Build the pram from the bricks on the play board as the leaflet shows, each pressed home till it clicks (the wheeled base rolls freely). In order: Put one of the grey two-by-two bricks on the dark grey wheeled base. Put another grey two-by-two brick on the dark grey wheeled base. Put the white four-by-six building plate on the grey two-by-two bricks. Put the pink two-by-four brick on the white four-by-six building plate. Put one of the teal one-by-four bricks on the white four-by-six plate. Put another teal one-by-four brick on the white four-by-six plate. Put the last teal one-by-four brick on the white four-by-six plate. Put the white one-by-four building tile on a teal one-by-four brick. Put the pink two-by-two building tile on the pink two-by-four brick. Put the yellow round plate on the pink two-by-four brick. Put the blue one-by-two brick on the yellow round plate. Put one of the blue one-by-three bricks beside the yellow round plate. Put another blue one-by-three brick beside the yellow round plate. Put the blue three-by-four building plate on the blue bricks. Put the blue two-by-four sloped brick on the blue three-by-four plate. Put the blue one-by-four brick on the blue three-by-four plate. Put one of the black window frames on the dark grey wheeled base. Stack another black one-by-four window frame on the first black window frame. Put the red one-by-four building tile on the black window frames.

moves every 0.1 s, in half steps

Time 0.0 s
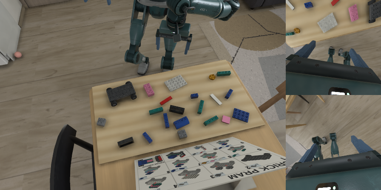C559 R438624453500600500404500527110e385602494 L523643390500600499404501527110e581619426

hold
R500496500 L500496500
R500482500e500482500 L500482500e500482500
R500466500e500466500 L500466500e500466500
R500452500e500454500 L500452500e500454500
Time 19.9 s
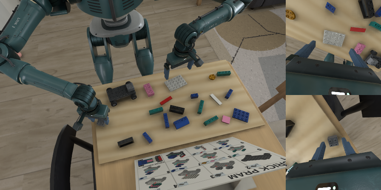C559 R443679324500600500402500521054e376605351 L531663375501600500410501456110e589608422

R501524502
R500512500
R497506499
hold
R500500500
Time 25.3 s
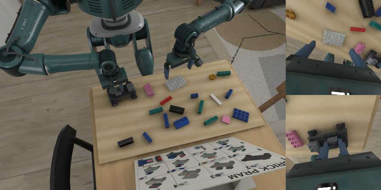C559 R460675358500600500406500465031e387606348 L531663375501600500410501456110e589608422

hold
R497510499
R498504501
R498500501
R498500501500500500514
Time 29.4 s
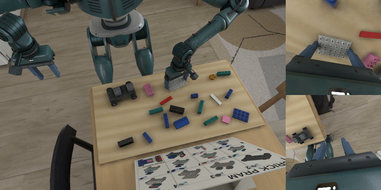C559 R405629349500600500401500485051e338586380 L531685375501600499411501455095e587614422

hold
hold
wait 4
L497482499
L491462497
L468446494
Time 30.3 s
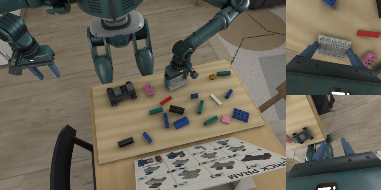C559 R405629349500600500401500485051e338586380 L530681374501600499411500455095e587614422

L444442489
L422448481500504500500
L410460477500506500500
L402472477500506500500e440520406
L401480482500506500500
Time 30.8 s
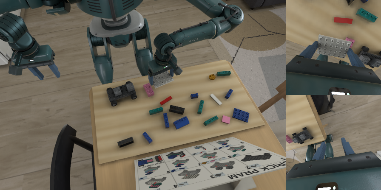C559 R405629349500600500401500485051e338586380 L512669370501600499409501458095e577618403

L401484482500506500500
L398484479501506502500
L402484477501506502500
L404486477
L407494478498504501500
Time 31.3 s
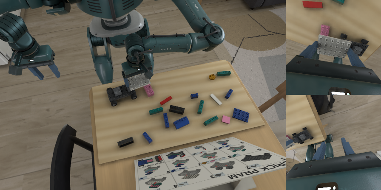C559 R405629349500600500401500485051e338586380 L483664365501600500407501463095e554622383

L412506482498504501500
L435518488
L461526492500502500500e467506488
L484522497
L496514499
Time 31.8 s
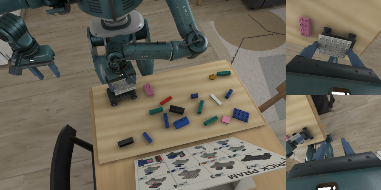C559 R405630349500600500401500485051e338586380 L468669362501600500406501465095e541624377

L500508500
L502506499
hold
L501500502
hold
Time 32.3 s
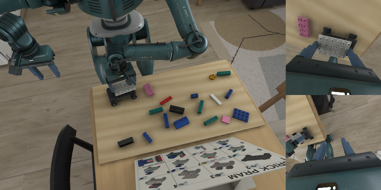C559 R405629349500600500401500485051e338586380 L468670362501600499406501465095e541624377

hold
hold
L497502499
L497506499
L498508501
L500508500
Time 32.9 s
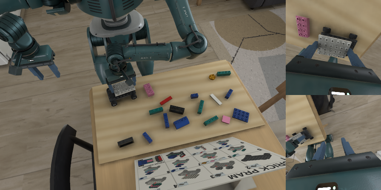C559 R405629349500600500401500485051e338586380 L468671362501600499406501465095e541625377

L500512500
L502516499
hold
L503516501
hold
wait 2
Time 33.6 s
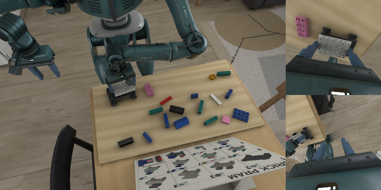C559 R405630349500600500401500485051e338586380 L468671362501600499406500465095e540625377

L503520501
L502522499
L502524499
L503524501
L504526501
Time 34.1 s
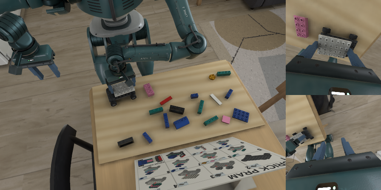C559 R405629349500600500401500485051e338586380 L467672361501600499406500465095e540625378

L504528501
hold
hold
hold
L504518501
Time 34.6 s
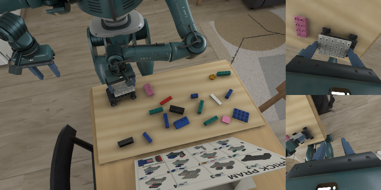C559 R405629349500600500401500485051e338586380 L467672361501600499406500465095e540625378

L505508503
L505504503
L503502501500500500514
L501502502500500500513
L500502500
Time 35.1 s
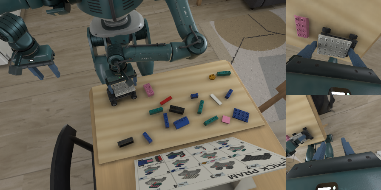C559 R405629349500600500401500485051e338586380 L468672362501600499406500465106e541625378

hold
L502498499
L504478501
L513458500
L539446502e539456496
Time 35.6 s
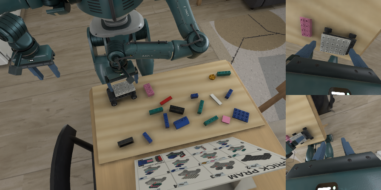C559 R405629349500600500401500485051e338586380 L470666362501600499406500465108e542624377

L569450505502498499460e570444507
L591474508502496499460e588462530
L599506512500496500460e591488552
L590542511500496500460
L570568509502496499467
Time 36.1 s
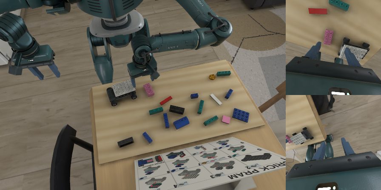C559 R406629349500600500401500485051e338586380 L493667364501600499407500462073e562616386

L542572505
L518556503
L505532503
hold
hold
hold
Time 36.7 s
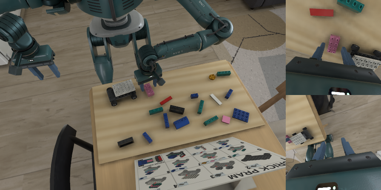C559 R405629349500600500401500485051e338586380 L497677365501600500408501462053e566621392

L500506500
L501514502
L501526504
L503530501
L500522500
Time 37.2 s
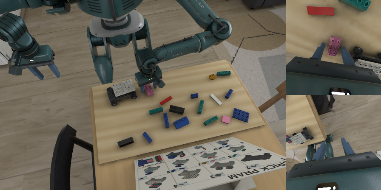C559 R405629349500600500401500485051e338586380 L497681365501600500408501462053e566623393

L500510500
L500504500
hold
hold
L500500500500500500466
hold
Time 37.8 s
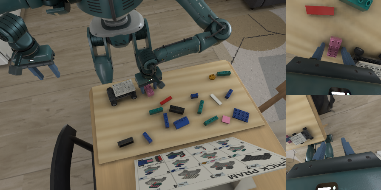C559 R405629349500600500401500485051e338586380 L497683365501600500408501462053e566623394

hold
hold
hold
hold
hold
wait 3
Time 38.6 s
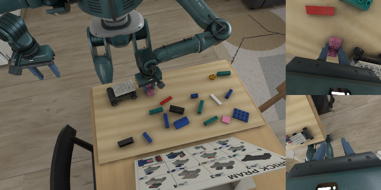C559 R405629349500600500401500485051e338586380 L497683365501600500408501462030e566623394

L500480500
L498460501500504500500
L494450500500514500500
L489450499500528500500e498470480
L485454499500542500500
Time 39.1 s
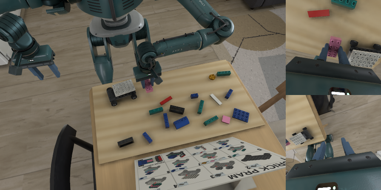C559 R405629349500600500401500485051e338586380 L495672365501600499403500475030e566619391

L480458498500550500500
L473464496500554500500
L471466495500554500500
L467470496500554500500
L463474495500554500500
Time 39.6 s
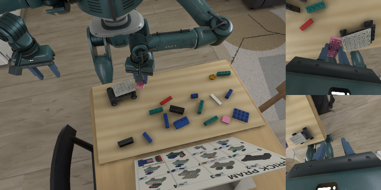C559 R405629349500600500401500485051e338586380 L488663364500600499403501525030e561613384

L460480494500554500500
L460484494500554500500
L458488495500554500500
L458490495500554500500
L456494495500554500500
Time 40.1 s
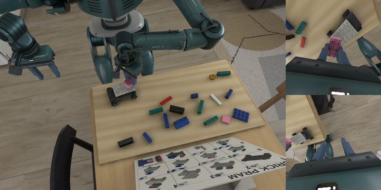C559 R405629349500600500401500485051e338586380 L478659363500600499424501565030e551610376

L458498493500554500500e463486476
L458508495498554501500
L463518495499552503500
L474530498501538502500
L487534498500520500500
